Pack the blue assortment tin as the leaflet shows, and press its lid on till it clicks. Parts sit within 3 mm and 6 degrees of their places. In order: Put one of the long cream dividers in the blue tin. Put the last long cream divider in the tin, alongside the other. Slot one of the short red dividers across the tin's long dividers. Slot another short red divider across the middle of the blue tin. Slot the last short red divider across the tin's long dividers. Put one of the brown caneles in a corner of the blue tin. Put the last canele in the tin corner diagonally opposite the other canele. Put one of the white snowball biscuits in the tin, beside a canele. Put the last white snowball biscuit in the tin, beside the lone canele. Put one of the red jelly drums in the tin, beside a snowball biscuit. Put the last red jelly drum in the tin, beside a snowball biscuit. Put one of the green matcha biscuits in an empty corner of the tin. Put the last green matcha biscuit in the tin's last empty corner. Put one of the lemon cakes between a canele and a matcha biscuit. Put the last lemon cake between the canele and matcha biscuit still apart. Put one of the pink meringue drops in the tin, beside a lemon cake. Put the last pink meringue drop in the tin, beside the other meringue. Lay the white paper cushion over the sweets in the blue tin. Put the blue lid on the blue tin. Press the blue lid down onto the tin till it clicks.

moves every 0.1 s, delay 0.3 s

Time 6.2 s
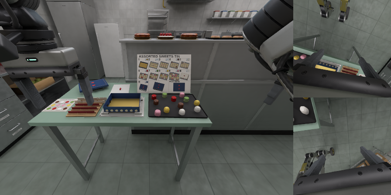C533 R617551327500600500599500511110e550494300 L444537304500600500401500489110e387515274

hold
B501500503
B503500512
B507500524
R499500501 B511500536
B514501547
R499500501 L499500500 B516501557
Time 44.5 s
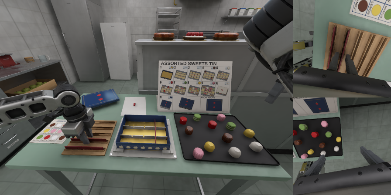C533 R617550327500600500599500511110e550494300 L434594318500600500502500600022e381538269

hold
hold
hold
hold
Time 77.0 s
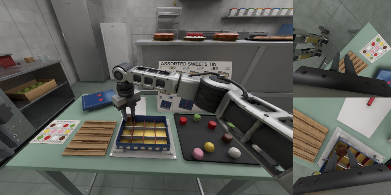C533 R474584341500600501573499568033e540533310 L411560286500600500456500590016e366529235

hold
R499508499499500500500
R499515499
R499516499
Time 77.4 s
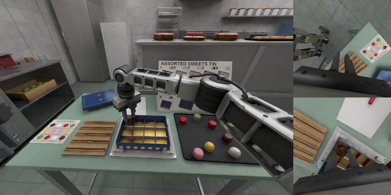C533 R475585341500600501573499568033e540533310 L411559286500600500456500590016e366529235

R500511500
R500506500
hold
hold
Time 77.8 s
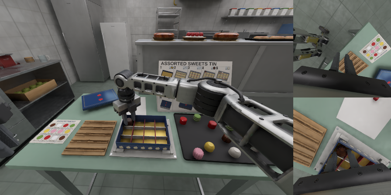C533 R474591341500600500573500568033e540536310 L411559286500600500456500590016e366529235

hold
R500500500500500500514
R500500500500500500505
R500500500
hold
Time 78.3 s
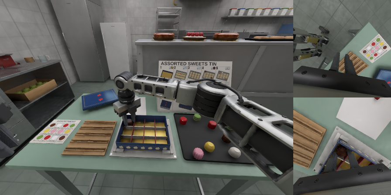C533 R474592341500600500573500568033e539537310 L411559286500600500456500590016e366529235

hold
hold
R500498500
R500493500
R500485500
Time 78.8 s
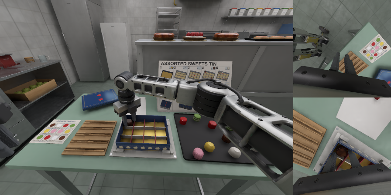C533 R474592341500600500573500568038e539536310 L411559286500600500456500590016e366529235

R500476500
R510475498
R529480494
R546488493e548493502
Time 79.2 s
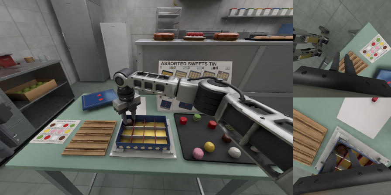C533 R474587341500600500573500568038e540535310 L411559286500600500456500590016e366529235

R553494492
R555498491499500500509
R556500490
R557501490
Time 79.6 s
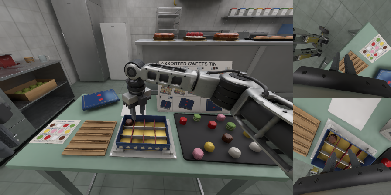C533 R488580339500600500573500568038e552531311 L411560286500600500456500590016e366529235

R558501489500500500500e553500480
R557501489
R557501490
R556501491
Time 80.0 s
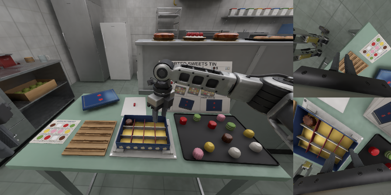C533 R512579334500600500573500568047e575532307 L411560286500600500456500590016e366529235

R556500491
R556500490
R557500490
R556502490
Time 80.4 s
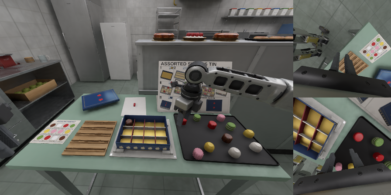C533 R537580330499600500573500568047e597533295 L411560286500600500456500590016e366529235

R555504490
R552510490
R547518491
R536520493
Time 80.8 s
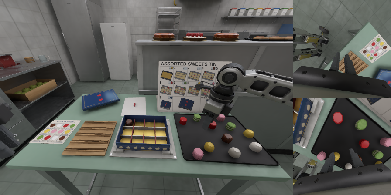C533 R561580326499600500573500568047e612534279 L411560286500600500456500590016e366529235

R523516496
R512510499
R504505500
hold
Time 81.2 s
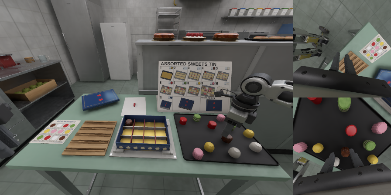C533 R579587323499600500573501568047e620534264 L411560286500600500456500590016e366529235

hold
hold
R500505500
R500510501
R500510501
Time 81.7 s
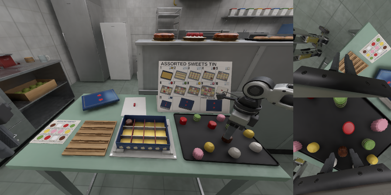C533 R581589323500600500573500568047e621535262 L411560286500600500456500590016e366529235

R500507500
R500504500
hold
hold
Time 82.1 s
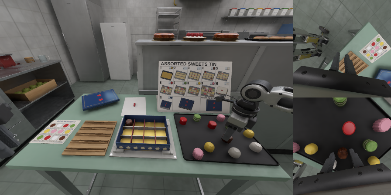C533 R581592323500600500573500568047e620535262 L411560286500600500456500590016e366529235

R500500500500500500488
hold
hold
hold
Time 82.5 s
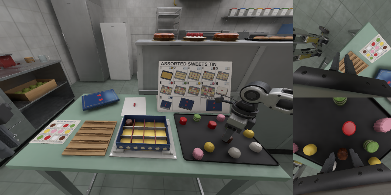C533 R581593323500600500573500568047e620535262 L411560286500600500456500590016e366529235

hold
hold
R500500500500500500497
R500500500500500500496
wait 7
R500495500
R500489500
R500480500
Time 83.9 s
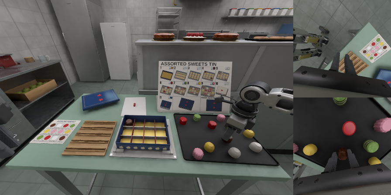C533 R581593323500600500573500568032e620535262 L411560286500600500456500590016e366529235

R498472500
R486468499e497492508 Le501500500
R471470497
R458478496500500499500
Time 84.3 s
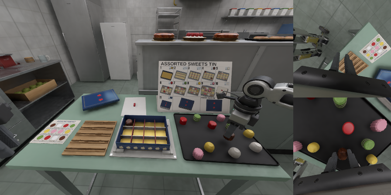C533 R581587323500600500573500568032e620535262 L411560286500600500456500590016e366529235

R450488496
R446495496
R445499496
R446500495e474496535
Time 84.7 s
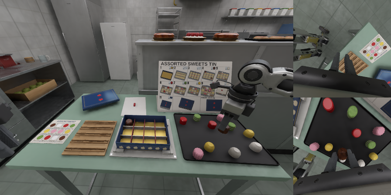C533 R567576321500600500573499568032e618532268 L411560286500600500456500590016e366529235

R446500495e472494534
R446500495
R446501495
R446501496
